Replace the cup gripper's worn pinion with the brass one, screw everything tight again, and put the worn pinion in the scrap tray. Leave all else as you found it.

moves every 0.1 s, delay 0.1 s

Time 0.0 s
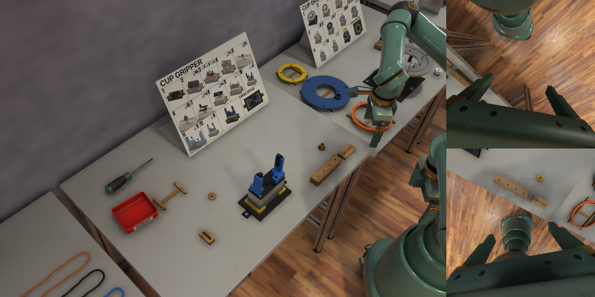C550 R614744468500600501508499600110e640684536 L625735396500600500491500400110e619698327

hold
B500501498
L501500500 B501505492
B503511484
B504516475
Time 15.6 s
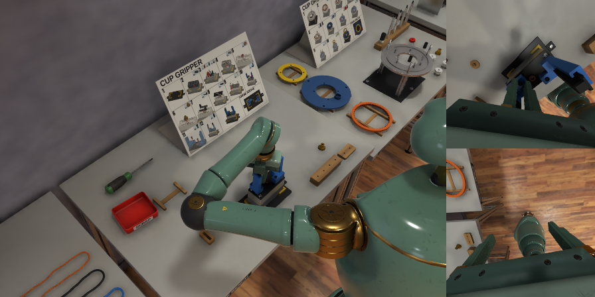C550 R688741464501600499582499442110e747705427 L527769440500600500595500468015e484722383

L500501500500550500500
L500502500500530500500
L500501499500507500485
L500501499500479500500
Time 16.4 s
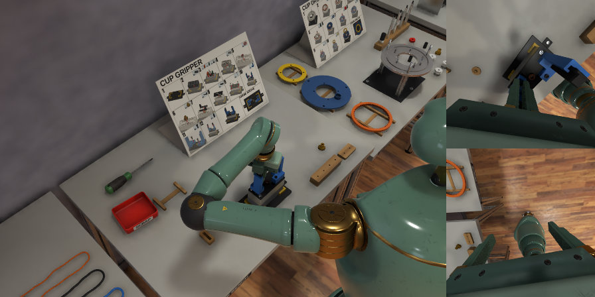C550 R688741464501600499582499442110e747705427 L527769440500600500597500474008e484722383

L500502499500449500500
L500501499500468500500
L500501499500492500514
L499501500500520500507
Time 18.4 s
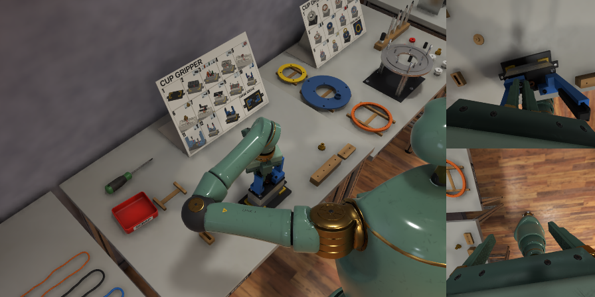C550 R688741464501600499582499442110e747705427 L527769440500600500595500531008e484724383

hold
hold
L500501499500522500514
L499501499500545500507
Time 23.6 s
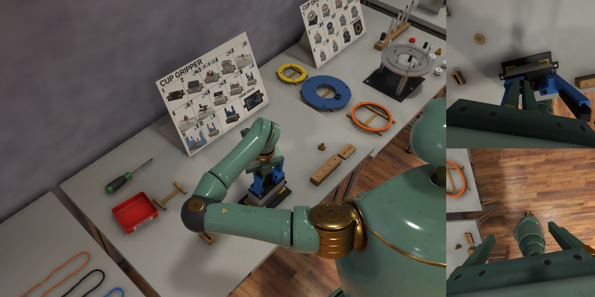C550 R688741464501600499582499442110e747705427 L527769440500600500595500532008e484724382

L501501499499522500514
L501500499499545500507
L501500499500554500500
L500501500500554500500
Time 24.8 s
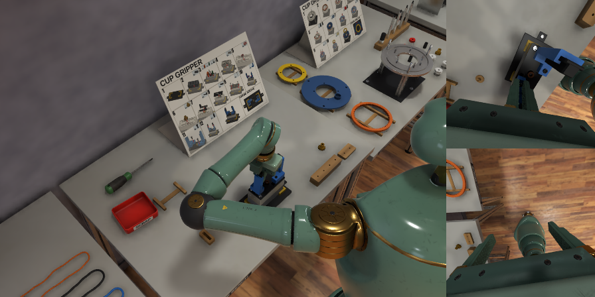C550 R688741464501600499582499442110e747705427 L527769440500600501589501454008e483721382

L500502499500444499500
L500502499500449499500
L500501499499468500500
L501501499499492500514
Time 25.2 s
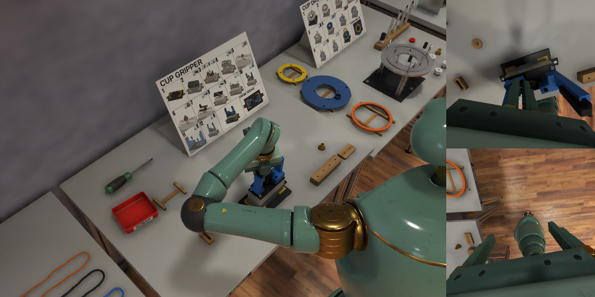C550 R688741464501600499582499442110e747705427 L527769440500600500596500528008e484724382

L501501499500520500507
L500500500500542500500
L499501500500552500500
L499501500500554500500
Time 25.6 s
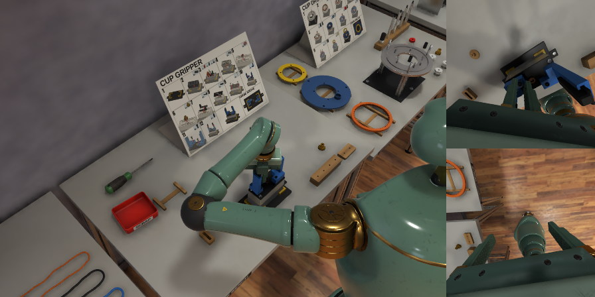C550 R688741464501600499582499442110e747705427 L527769440500600500599500488015e484723383

L500501499500553500500
L500501499500550500500
L500501499500530500500
L500502500500506500485
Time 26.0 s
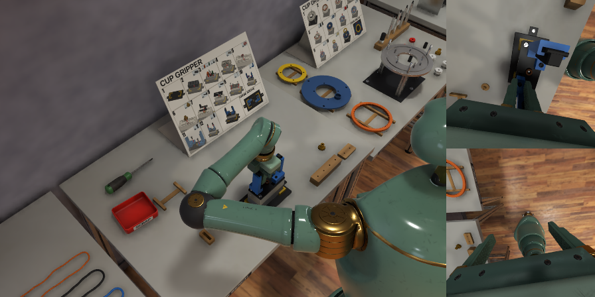C550 R688741464501600499582499442110e747705427 L527769440500600500564500423015e483720382

L500502500500479500500
L500502500500456500500
L501502500500447500500
L501501500500445500500
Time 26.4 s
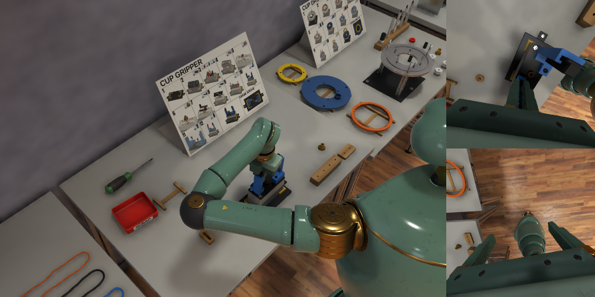C550 R688741464501600499582499442110e747705427 L527769440499600500589501454008e483721382

L501502500500445499500
L500501500500449499500
L500501499500468500500
L501500499500492500515
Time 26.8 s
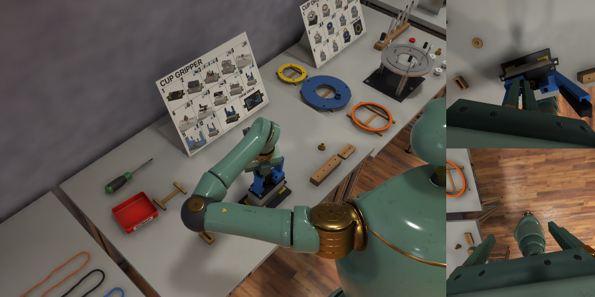C550 R688741464501600499582499442110e747705427 L527769440500600500596500528008e484724382

L501500500500520500507
L501500500500543500500
L500500500500552500500
L500501500500553500500
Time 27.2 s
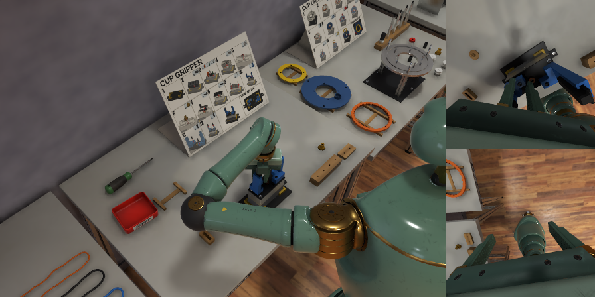C550 R688741464501600499582499442110e747705427 L527769440500600500599500488023e484723383

L500501500500554500500
L500501500500550500500
L499502500500531500500
L499502500500507500485
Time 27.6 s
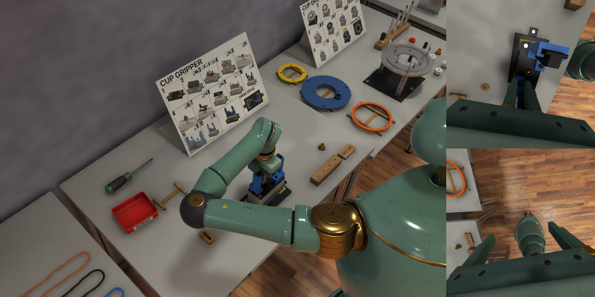C550 R688741464501600499582499442110e747705427 L527769440500600500564500423015e483720383

L500501500500478500500
L500502499500456500500
L500502500500447500500
L500502499500445500500
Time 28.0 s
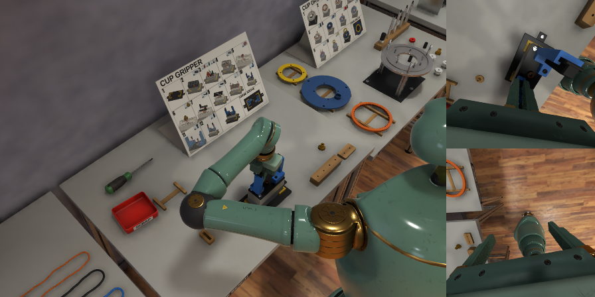C550 R688741464501600499582499442110e747705427 L527769440500600501589501454008e483721383

L500502499500445500500
L500502499499448499500
L500502499499468499500
L501502499500489500500
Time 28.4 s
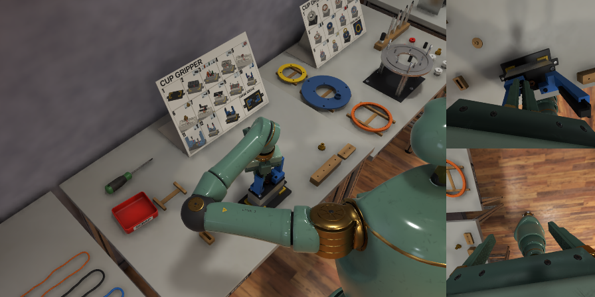C550 R688741464501600499582499442110e747705427 L527769440500600500596500528008e484724383

hold
hold
L501501499499522500514
L501501499499545500507
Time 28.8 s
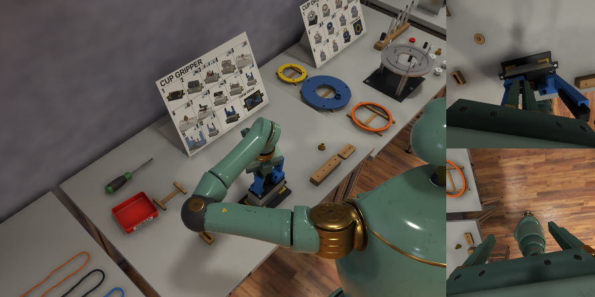C550 R688741464501600499582499442110e747705427 L527769440500600500596500527008e484724383

L500500500500553500500
L500500500500553500500
L500501499500554500500
L499501499500551500500
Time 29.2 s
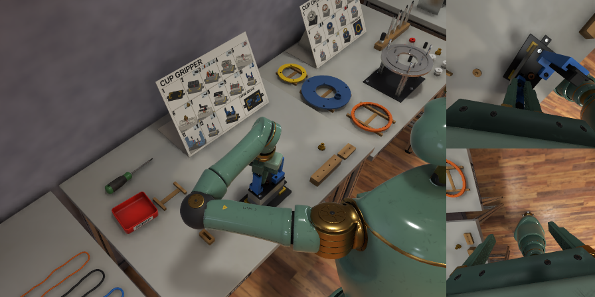C550 R688741464501600499582499442110e747705427 L527769440499600500586501449015e484721383

L500501499500531499500
L500501500500506499485
L500501500500478500500
L500502499500456500500
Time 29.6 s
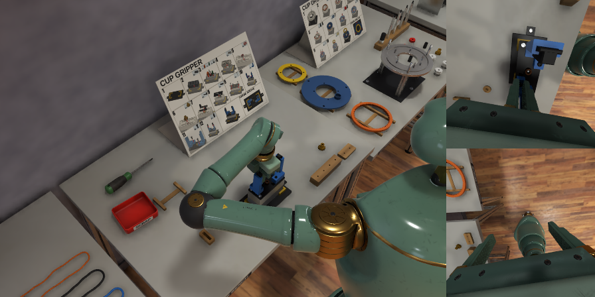C550 R688741464501600499582499442110e747705427 L527769440500600501566500425008e483719382

L500502499500447500500
L500502499499445500500
L500502500499445500500
L501502500500448500500
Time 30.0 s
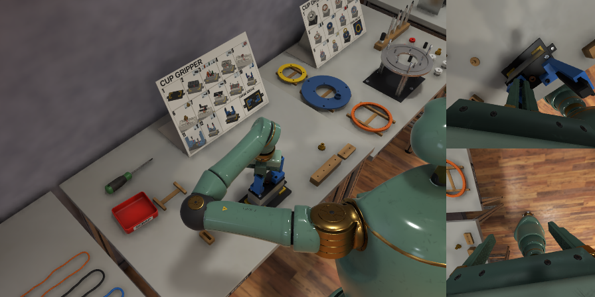C550 R688741464501600499582499442110e747705427 L527769440500600500600500494008e484722383

L501501499500468500500
L501500499500493499515
L501500500500520499507
L500500500500542500500
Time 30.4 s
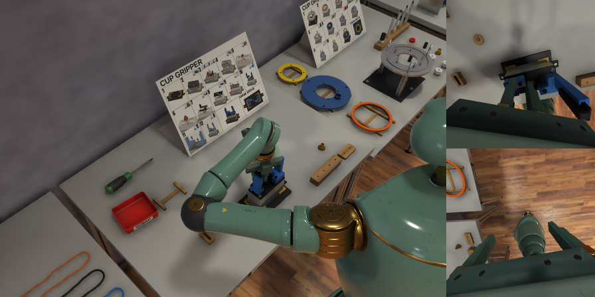C550 R688741464501600499582499442110e747705427 L527769440500600500597500525023e484724383

L500500500500552500500
L500500500500554500500
L500500500500555500500
L500501500500550500500
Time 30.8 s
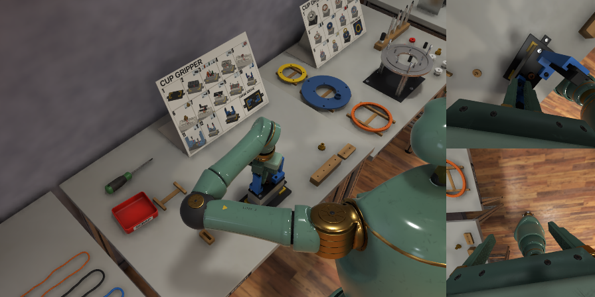C550 R688741464501600499582499442110e747705427 L527769440500600500586500448015e483721383

L500501500500530500500
L500501499500507500485
L500501499500478500500
L500501499500456500500
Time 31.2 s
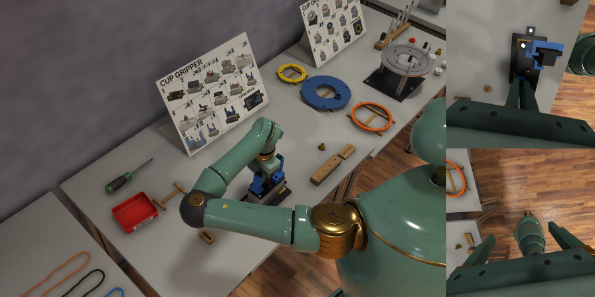C550 R688741464501600499582499442110e747705427 L527769440500600500566500425008e483719383

L500501500500447500500
L500502500500444500500
L500501499500445500500
L500501499500448500500
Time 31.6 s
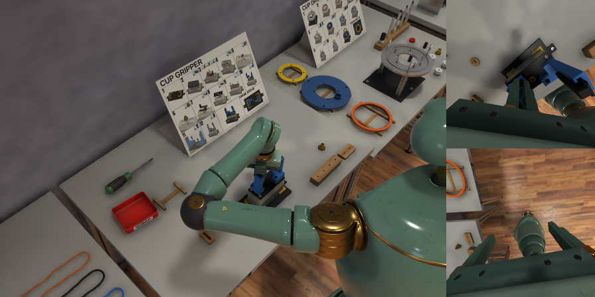C550 R688741464501600499582499442110e747705427 L527769440500600500600500494008e484722383

L500501499500468500500
L501500500500493500514
L501500500500521500507
L500500500500543500500
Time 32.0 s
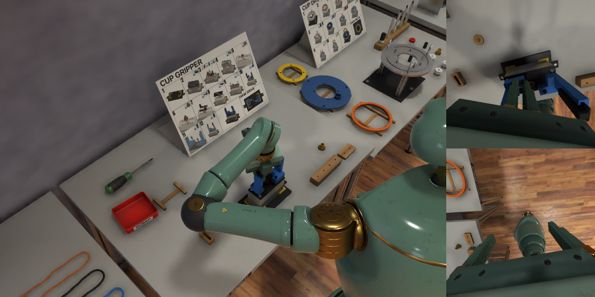C550 R688741464501600499582499442110e747705427 L527769440500600500597500525022e484724383

L500500500500551500500
L500500500500553500500
L499501499500554500500
L499501499500551500500
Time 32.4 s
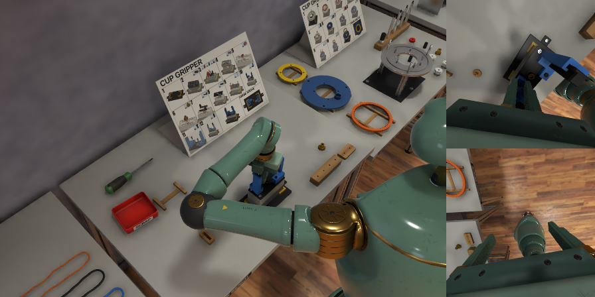C550 R688741464501600499582499442110e747705427 L527769440500600500586501449015e483721383

L500501499500530500500
L500501500500507500485
L500501500500479500500
L500501500500456500500
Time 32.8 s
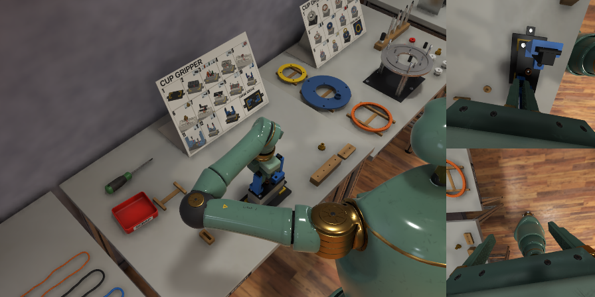C550 R688741464501600499582499442110e747705427 L527769440500600500566501425008e483719382

L500501500500446500500
L500501499500444500500
L500501499500445500500
L500501499500448499500
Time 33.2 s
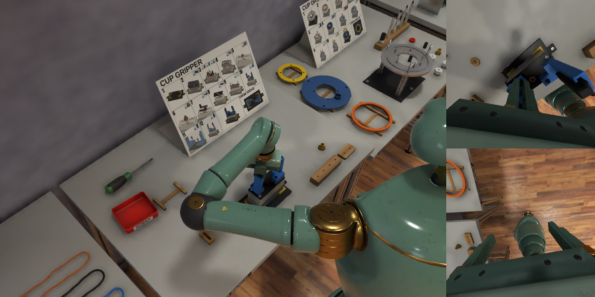C550 R688741464501600499582499442110e747705427 L527769440499600500600501494008e484722383

L500501499500468499500
L500501499499488500500
hold
L501501499500499500500
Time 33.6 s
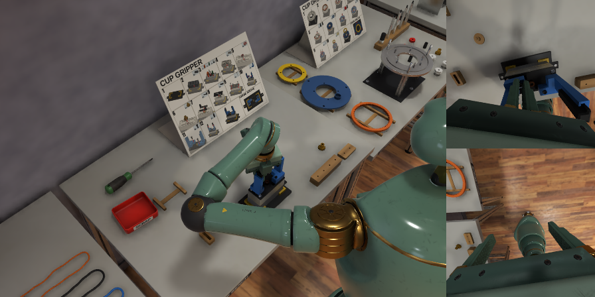C550 R688741464501600499582499442110e747705427 L527769440500600500595500532008e484724383

hold
hold
L500500499499522500514
L500500499499546500507
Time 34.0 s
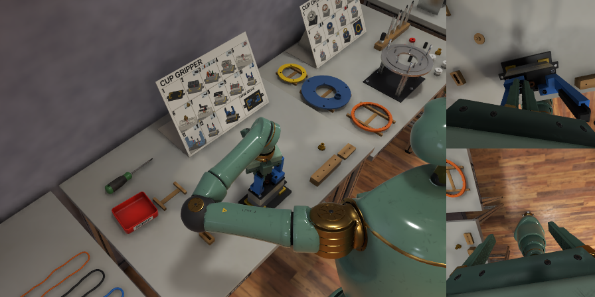C550 R688741464501600499582499442110e747705427 L527769440500600500596500527010e484724382

L500500500500553500500
L501500500500553500500
L500500500500553500500
L500501500500550499500
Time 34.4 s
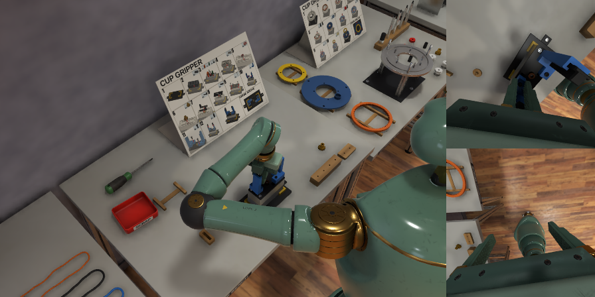C550 R688741464501600499582499442110e747705427 L527769440499600500586501449015e483721383

L500501499500531499500
L500501499500506500485
L500501500500478500500
L501501500500456500500
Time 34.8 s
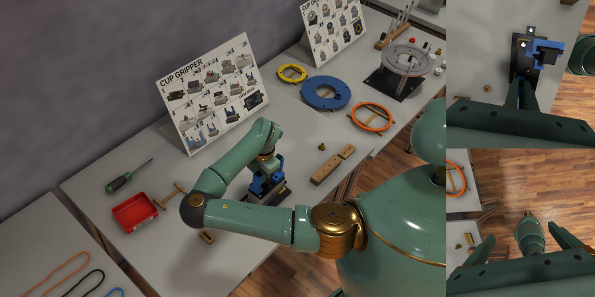C550 R688741464501600499582499442110e747705427 L527769440500600500566500425008e483719382

L501501500500447500500
L500501500500445500500
L500501500500444500500
L500501500500448500500
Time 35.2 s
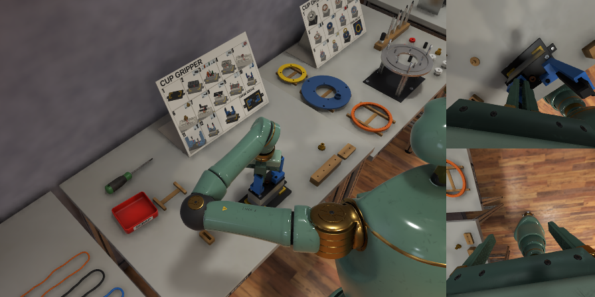C550 R688741464501600499582499442110e747705427 L527769440500600500600500495008e484722383

L501500500500469500500
L501500500500493500514
L501500500500520500507
L500500499500543500500
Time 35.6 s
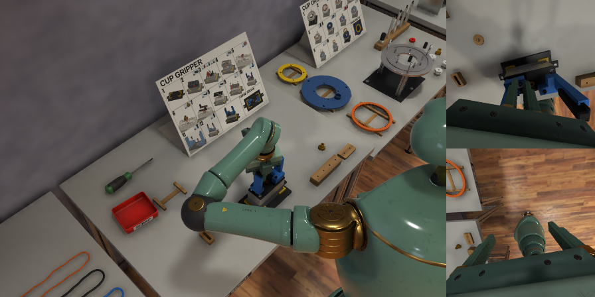C550 R688741464501600499582499442110e747705427 L527769440500600500597500525022e484724383

L499500499500552500500
L500500499500553500500
L500501500500554500500
L500502500500550500500
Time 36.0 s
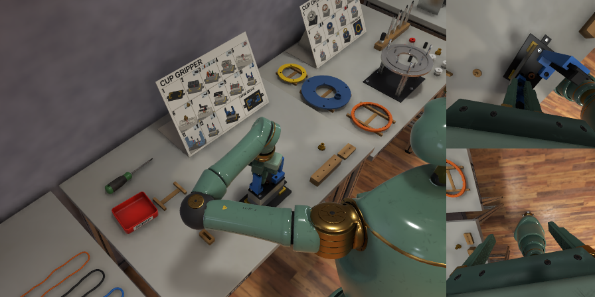C550 R688741464501600499582499442110e747705427 L527769440500600500586500449015e483721383

L500502500500531500500
L500502500500507500485
L500502500500478500500
L500502500500456500500
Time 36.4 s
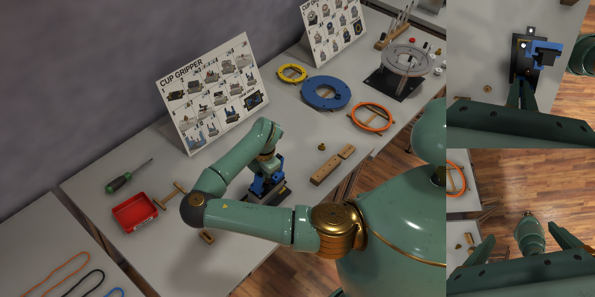C550 R688741464501600499582499442110e747705427 L527769440499600500566501425008e483719383

L500501500500447499500
L500501499500444499500
L500501499500445500500
L500501499500449500500
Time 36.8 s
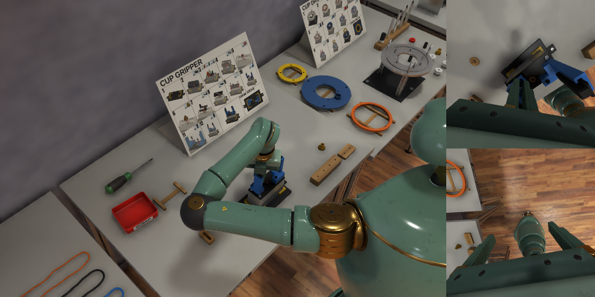C550 R688741464501600499582499442110e747705427 L527769440500600500600500495008e483722382

L501500499500469500500
L501500499499493500515
L501500499499520500507
L500499500500543500500
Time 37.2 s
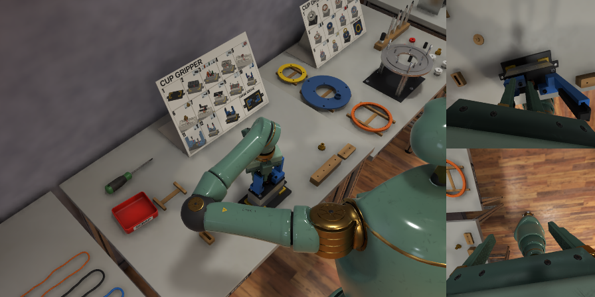C550 R688741464501600499582499442110e747705427 L527769440500600500597500525023e484724383

L500500500500552500500
L500500499500554500500
L500500499500554500500
L500501500500549500500
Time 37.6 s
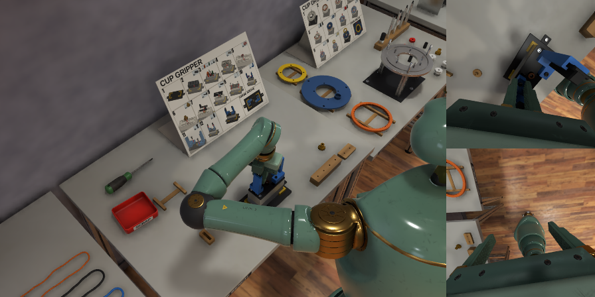C550 R688741464501600499582499442110e747705427 L527769440499600500586501449015e483721383

L500501500500530499500
L500501500500507499485
L500501500500479500500
L500501499500456500500
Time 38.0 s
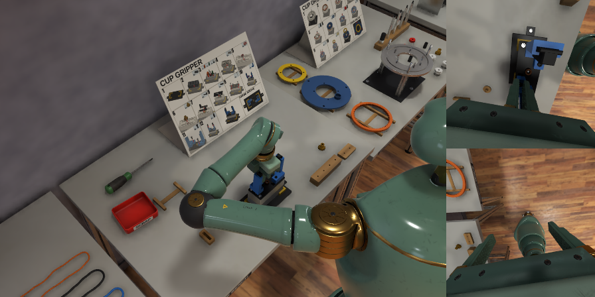C550 R688741464501600499582499442110e747705427 L527769440500600500566500425008e483719382

L500501499500446500500
L500501499500445500500
L500501500500445500500
L500501499499449500500
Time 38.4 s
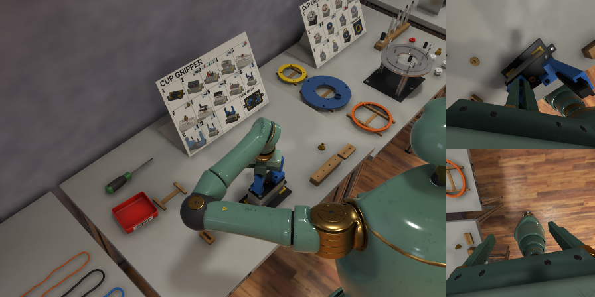C550 R688741464501600499582499442110e747705427 L527769440500600501600500494008e483722382

L500501499499468500500
L500501500500488500500
hold
hold
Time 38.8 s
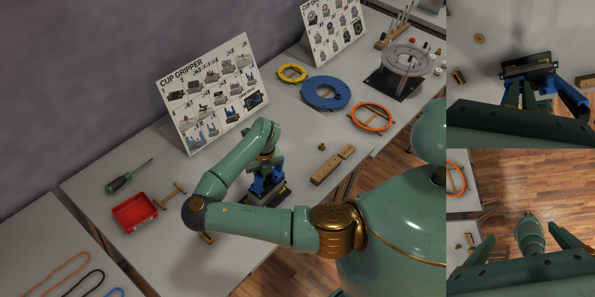C550 R688741464501600499582499442110e747705427 L527769440500600500595500532008e484724383

L500501499500522500514
L500500499500545500507
L500500500500553500500
L500500500500554500500
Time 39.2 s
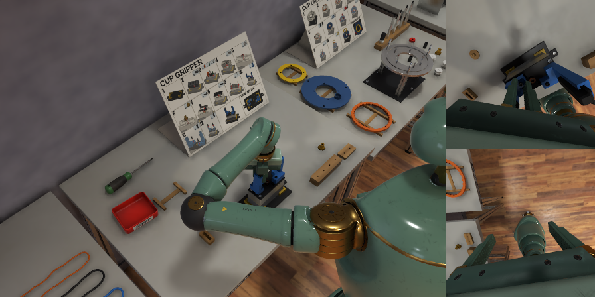C550 R688741464501600499582499442110e747705427 L527769440500600500599500488015e484722383

L500501500500554500500
L500501500500550500500
L500501500500531500500
L500501500500507500485
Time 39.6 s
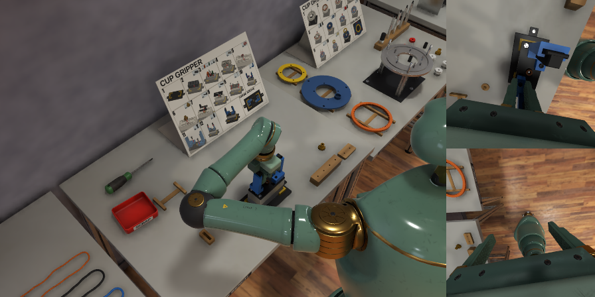C550 R688741464501600499582499442110e747705427 L527769440500600500564500423015e483719383

L500501499500478500500
L500501499500456500500
L500501500500447500500
L500501500500444500500
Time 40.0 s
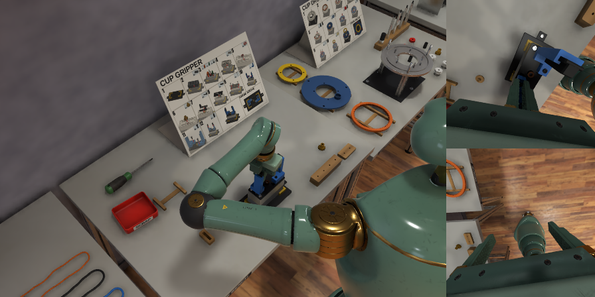C550 R688741464501600499582499442110e747705427 L527769440500600500589500454008e483720383

L500501500500445500500
L500501499500449500500
L500500499500467500500
L500500499500492500514
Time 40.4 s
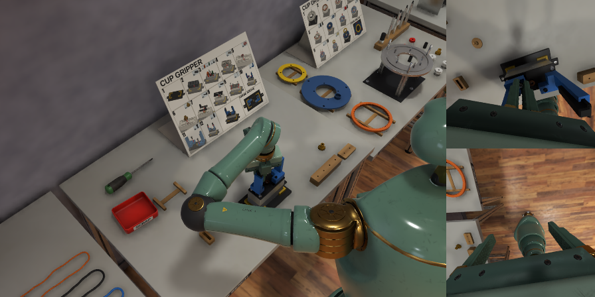C550 R688741464501600499582499442110e747705427 L527769440500600500596500528008e484723383

L500500499500521500507
L501500499500543500500
L500500500500551500500
L500500500500554500500
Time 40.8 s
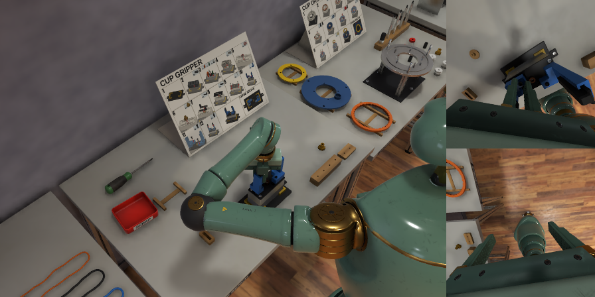C550 R688741464501600499582499442110e747705427 L527769439500600500599500488015e484723383

L500500500500554500500
L500501500500550500500
L499501500500530500500
L499501500500506500485
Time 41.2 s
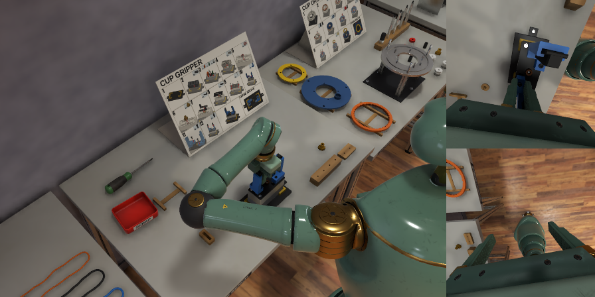C550 R688741464501600499582499442110e747705427 L527769440500600500564500423015e483720383

L500501500500479500500
L500501499500456500500
L500501500500447500500
L500500500500445500500
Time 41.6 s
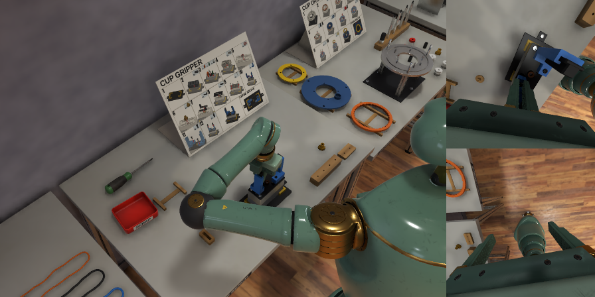C550 R688741464501600499582499442110e747705427 L527769440500600500589500454008e483720383

L500500499500445500500
L500500499500449500500
L500500499500468500500
L500499499500493500514
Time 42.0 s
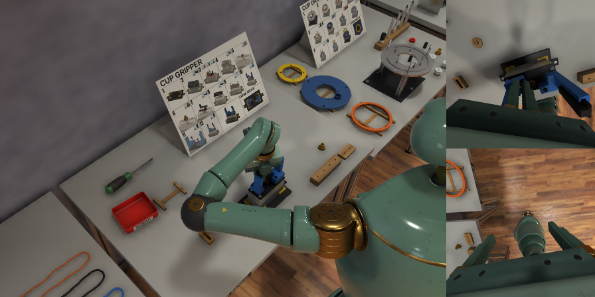C550 R688741464501600499582499442110e747705427 L527769440500600500596500529008e484724383

L500499500500521500507
L500499500500544500500
L500499500500552500500
L500500499500554500500
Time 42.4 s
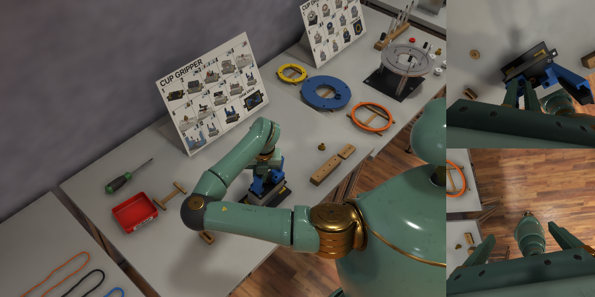C550 R688741464501600499582499442110e747705427 L527769440500600500599500488015e484722383

L500501500500554500500
L500501500500550500500
L500500500500530500500
L500500500500507500485
